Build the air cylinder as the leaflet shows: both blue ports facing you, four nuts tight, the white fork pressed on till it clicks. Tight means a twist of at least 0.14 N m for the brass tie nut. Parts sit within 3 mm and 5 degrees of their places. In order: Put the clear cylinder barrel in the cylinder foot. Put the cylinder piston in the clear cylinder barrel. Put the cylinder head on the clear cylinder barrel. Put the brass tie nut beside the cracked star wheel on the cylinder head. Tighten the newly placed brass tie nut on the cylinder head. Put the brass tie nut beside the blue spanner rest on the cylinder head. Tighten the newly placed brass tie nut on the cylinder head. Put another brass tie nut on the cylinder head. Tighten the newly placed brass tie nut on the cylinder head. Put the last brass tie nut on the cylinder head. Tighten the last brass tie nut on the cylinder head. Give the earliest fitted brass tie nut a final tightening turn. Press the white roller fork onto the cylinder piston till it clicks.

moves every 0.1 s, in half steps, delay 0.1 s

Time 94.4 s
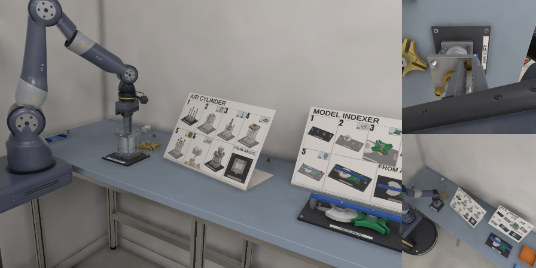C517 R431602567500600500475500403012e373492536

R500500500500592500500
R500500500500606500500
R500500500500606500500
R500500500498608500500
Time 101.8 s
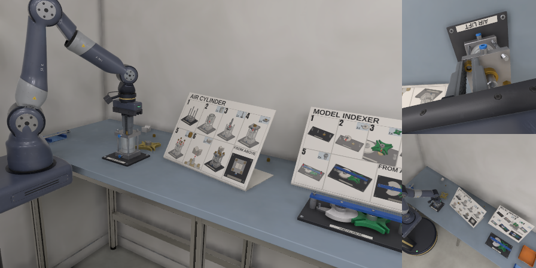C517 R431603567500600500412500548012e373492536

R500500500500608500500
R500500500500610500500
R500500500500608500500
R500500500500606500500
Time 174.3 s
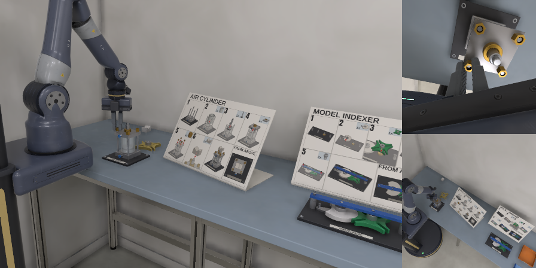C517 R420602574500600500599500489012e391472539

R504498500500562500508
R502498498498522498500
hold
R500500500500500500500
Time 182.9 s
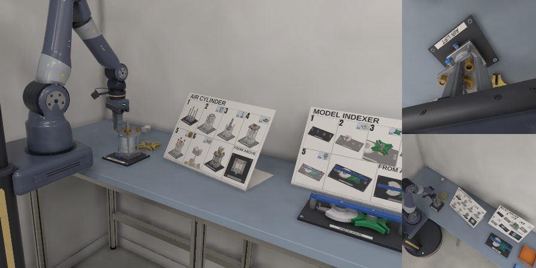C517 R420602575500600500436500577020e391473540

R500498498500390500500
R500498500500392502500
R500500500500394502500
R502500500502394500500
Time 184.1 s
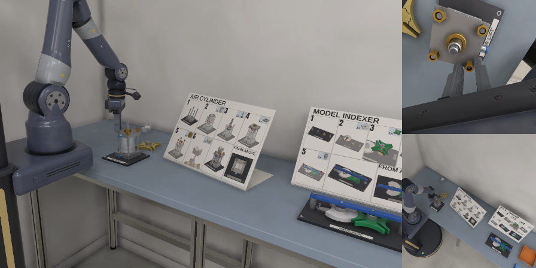C517 R420602574500600499515499401018e391473539

R500500498500496500500
hold
hold
hold
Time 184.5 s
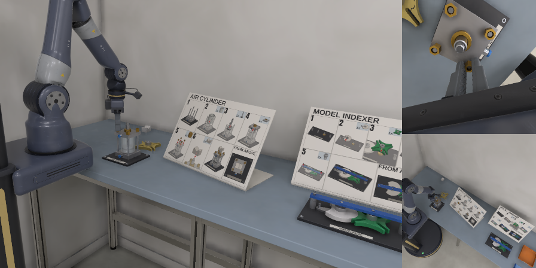C517 R420602575500600500525500403012e391472539

hold
R500500498500546500500
R500500498500594500500
R500500498500608500500
R500500500500610500500
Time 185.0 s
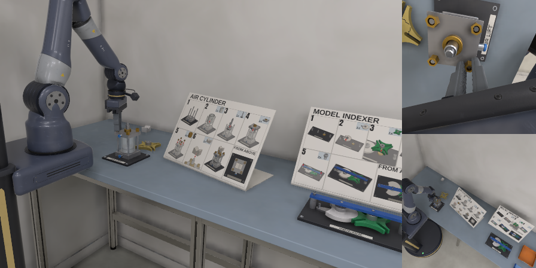C517 R420602574500600500480500402012e391472539

R500500500500608500500
R500500500500610500500
R502500500500610500500
R502500502500610500500
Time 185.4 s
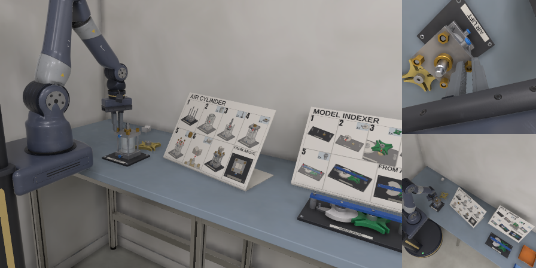C517 R420602574500600500414500449012e391472539

R502500502500608500500
R502500502500610500500
R504500502500610500500
R504500502500610500500
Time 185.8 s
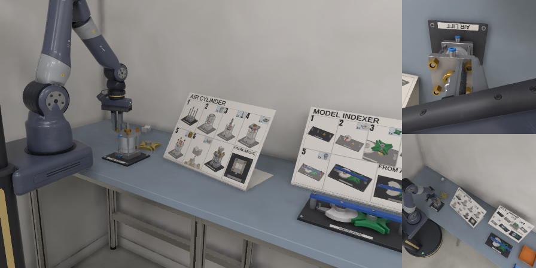C517 R419602574500600500405500530012e391473539

R504500502500608500500
R504500502500608500500
R506500501500608498500
R506500501500608498500
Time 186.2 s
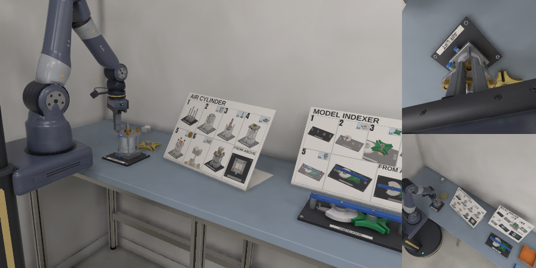C517 R419602574500600500458500591012e391473539

R506500501498608500500
R506500501498608498500
R506500499500610498500
R506500499500610498500
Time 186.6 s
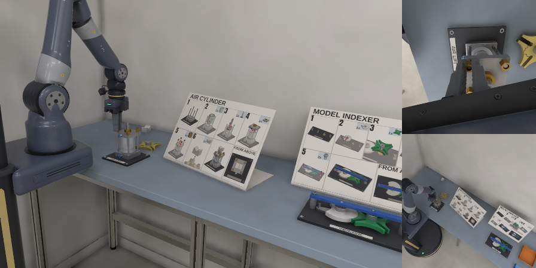C517 R419602575499600500539501592012e391473540

R506500499498608498500
R506500499498608498500
R504500496498608498500
R504500496498608498500
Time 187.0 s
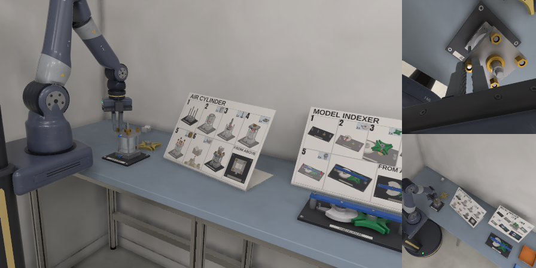C517 R419602575499600500595501532012e391473540

R504500496498606498500
R504500496498600498510
R502500496498562500508
R502500498498522500500
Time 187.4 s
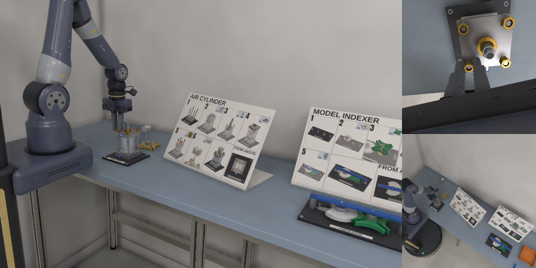C517 R420602575500600500591500459020e391473539

hold
hold
hold
hold
R500500498502454500500
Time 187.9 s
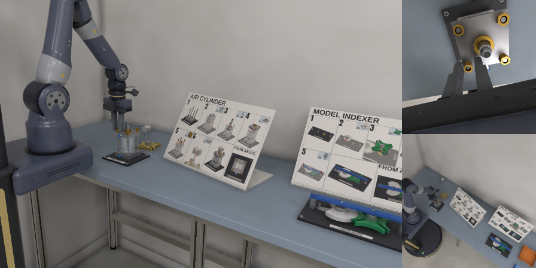C517 R420602575500600499589500454020e391473540

R500500498502408500500
R500498498500394500500
R500498500500392500500
R500500500500390500500
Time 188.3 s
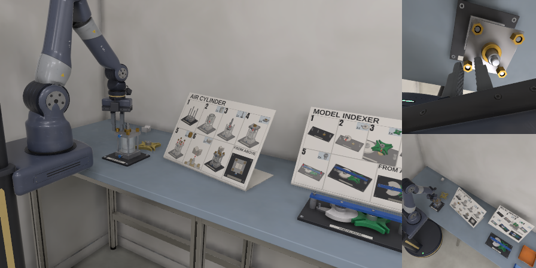C517 R420602574500600500600500508020e391473540

R500500500500392500500
R500500498500392502500
R500500498500392502500
R500500498502390500500
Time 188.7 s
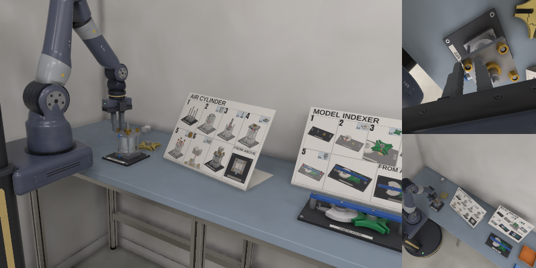C517 R420602574500600499562500579020e391473540

R500500500502392500500
R500498500500394500500
R500500500500390500500
R500500498500390500500
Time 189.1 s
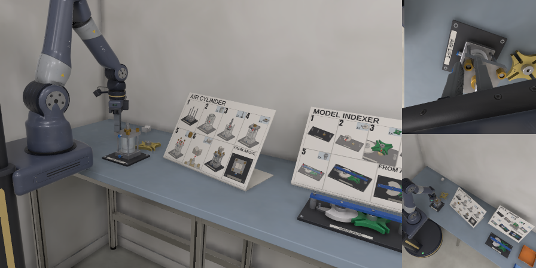C517 R420602575500600500484500599020e391473540

R500500498500392500500
R500498498500392502500
R500498500500390502500
R502500500500394500500
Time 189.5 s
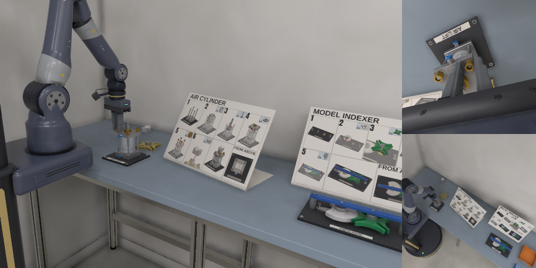C517 R420602574500600500416500554020e391473539

R500500498500392500500
R500500498500392500500
R500500500502392500500
R500500500502392500500
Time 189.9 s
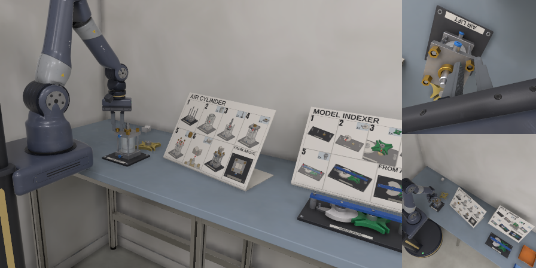C517 R420602574500600500401500485020e391473540

R500500498500392500500
R500500498500390500500
R500498500500392500500
R500498500500392500500
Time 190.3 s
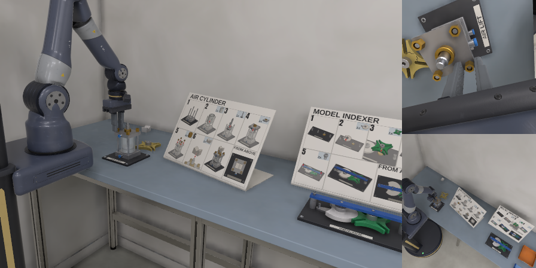C517 R420602574500600500453500412020e391473540

R500500500500398500480
R502500498500436500500
R502500498500478500500
hold
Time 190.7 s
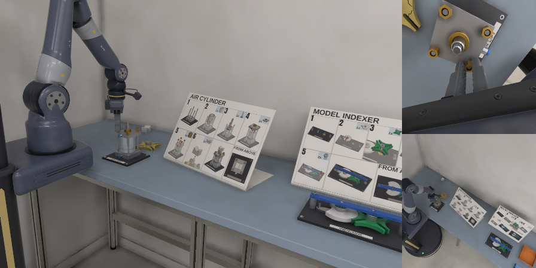C517 R420602574500600499517499401013e391473540

hold
R500500498500546500500
R500500498500592500500
R500500500500608500500
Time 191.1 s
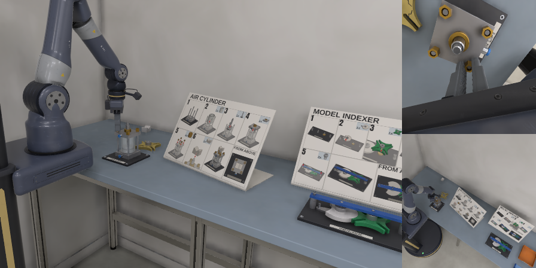C517 R420602574500600500508499400012e391473540

R500500500500610500500
R502500500500610500500
R502500500500610500500
R502500500500608500500
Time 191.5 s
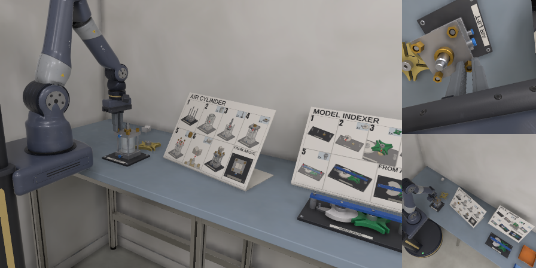C517 R420602574500600500432500427012e391473540

R502500500500608498500
R502500502498608498500
R502500502500608500500
R504500502500608500500
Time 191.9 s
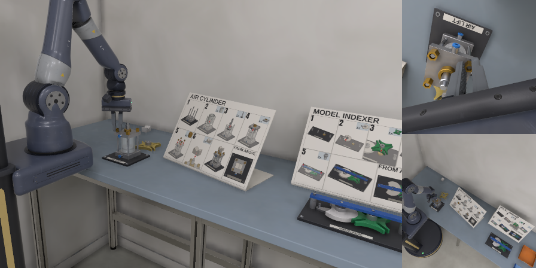C517 R420602574500600499400500501012e391473540

R504500502500608500500
R504500500500610498500
R504500500500610498500
R504500500500608498500
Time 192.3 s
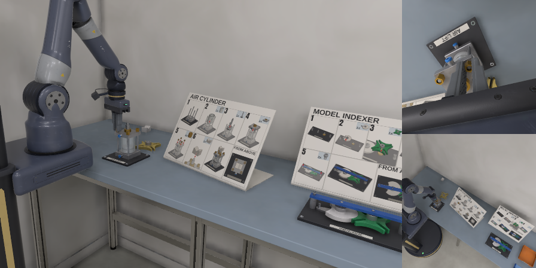C517 R419602574499600500433500574012e391473540

R506500501500608498500
R506500501500608498500
R506500501498608498500
R506500499498606498500
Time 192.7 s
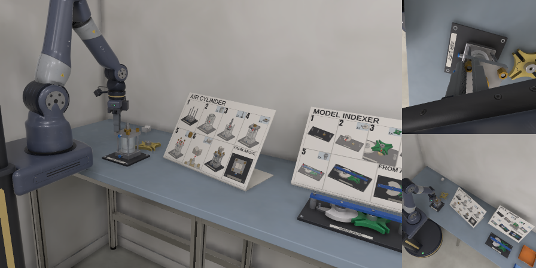C517 R419603574499600500510500599012e391473540

R506500499498610498500
R506500499498610498500
R504500498498608498500
R504500498498606498500
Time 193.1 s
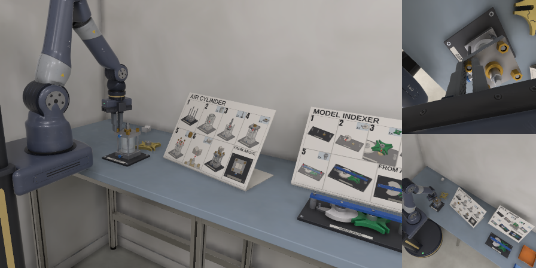C517 R419603575499600500574500567012e391473540

R504500496498608498500
R504500496498608498500
R504500496498600500510
R502500496498564500508
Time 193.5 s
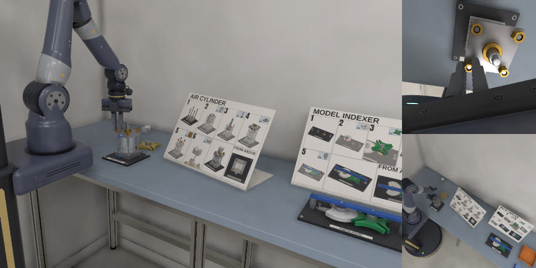C517 R420603575500600500598500482012e391473540

hold
hold
hold
hold
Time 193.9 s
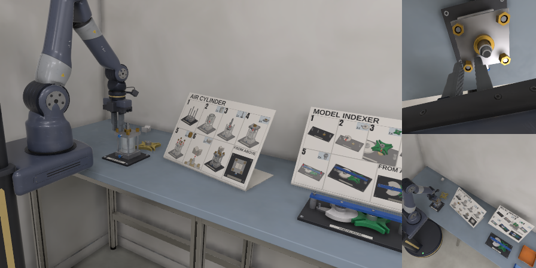C517 R420603574500600500589500455020e391473540

R500498500500454500500
R500498500502408500500
R500500500502392500500
R500500498500394500500
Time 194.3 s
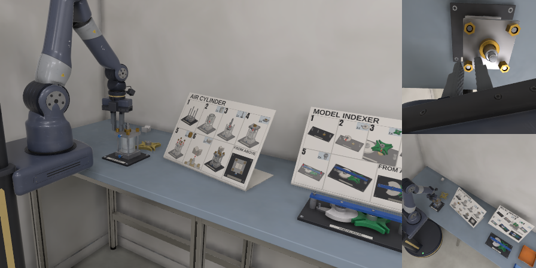C517 R420602575500600499598500478020e391473540

R500500498500394500500
R502500500500392500500
R502500500500392500500
R500500498500394502500
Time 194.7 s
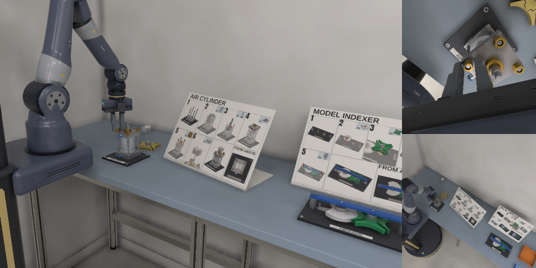C517 R420603574500600500582500557020e391473540

R500498498500392502500
R500498500502390500500
R500500500502392500500
R500500498500394500500
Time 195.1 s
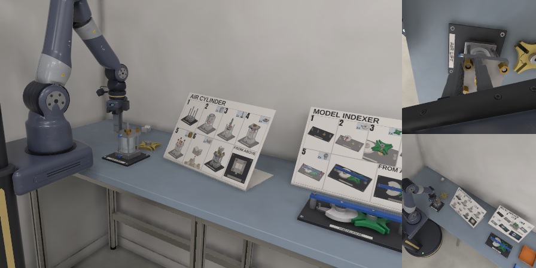C517 R420602575500600500514500599020e391473540

R500500498500394500500
R500500498500390500500
R500500500500390500500
R500500500500392500500
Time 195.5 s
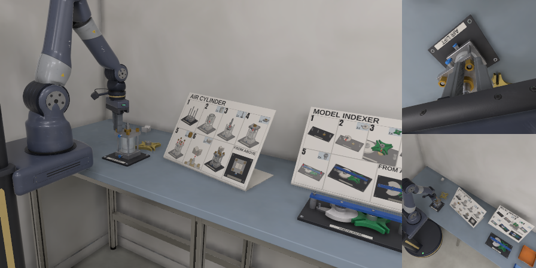C517 R420603574500600500437500578020e391473540

R500500500500392500500
R500498498500392500500
R500498498500392500500
R500500498500392500500
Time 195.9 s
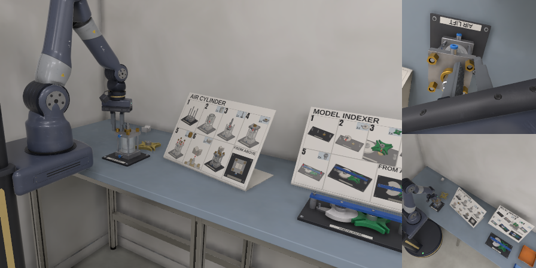C517 R420603575500600500400500495020e391473540

R500500500500392500500
R500500500500392500500
R500500500500390500500
R500500498500392500500
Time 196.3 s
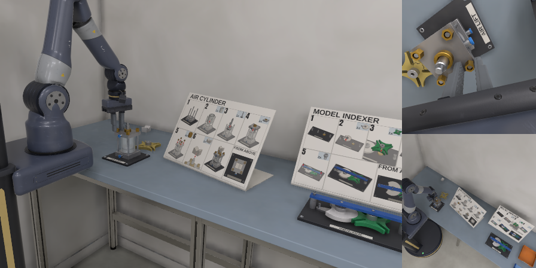C517 R420603575500600500436500423020e391473540

R500498498500392500500
R502498498500402500480
R502500500500436500500
R500500500500478500500
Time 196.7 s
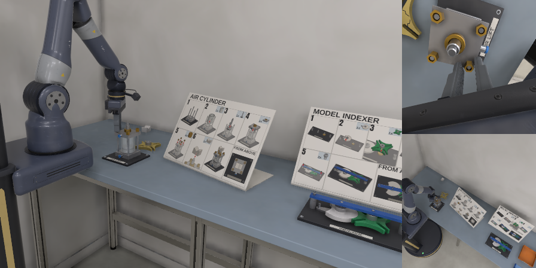C517 R420602574500600500511500401018e391473540

hold
hold
hold
hold
R500500498500544500500
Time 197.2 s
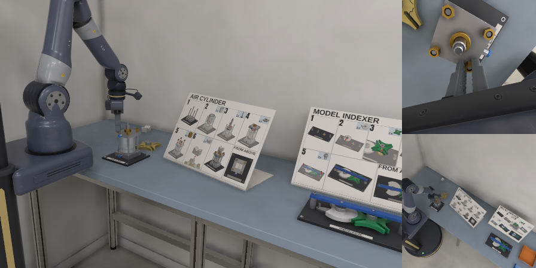C517 R420603575500600500521500402012e391473540

R500500498500588500500
R500500500500602500500
R500500500500604500500
R500500500500606500500
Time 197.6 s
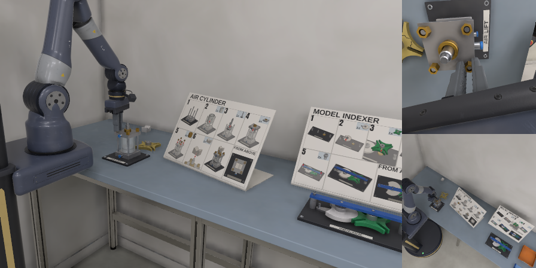C517 R420603574500600500469500405012e391473540

R500500502500604500500
R500500502500604500500
R502500502500606500500
R502500502500604500500
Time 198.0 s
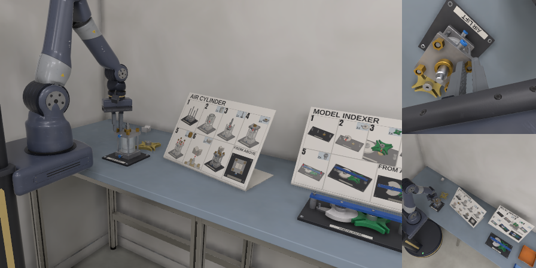C517 R420603574500600500410500456012e391473540

R502500502500604500500
R504500504500604500500
R504500502500604500500
R504500502500606498500
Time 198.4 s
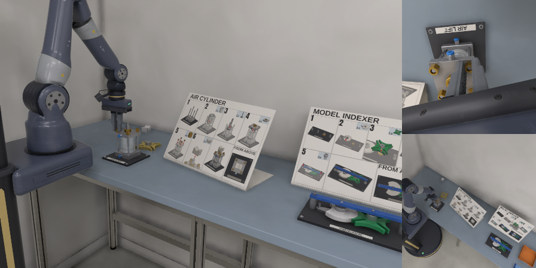C517 R419603574499600500410500544012e391473540

R506500503498602498500
R506500503498602498500
R506500503500596498500
R506500501500584498500
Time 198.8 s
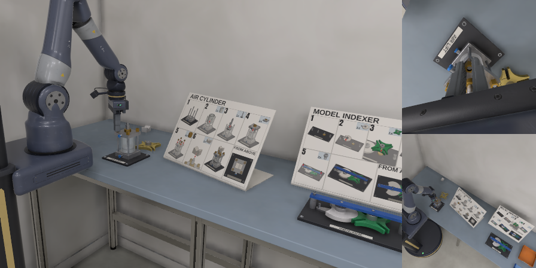C517 R419603574499600499467500594012e391473540

R508500501500570498500
R508500501500562498500
R508500499500562498500
R508500499498562498500
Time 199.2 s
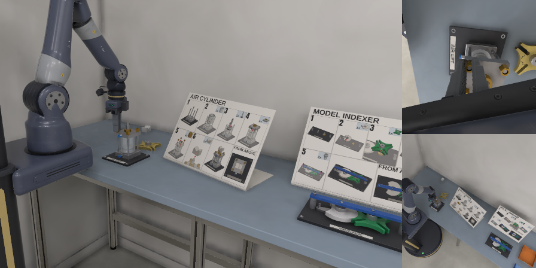C517 R419603575499600500520500598012e391473540

R506500499498562498500
R506500499498560498500
R506500497498562498500
R506500497498562498500
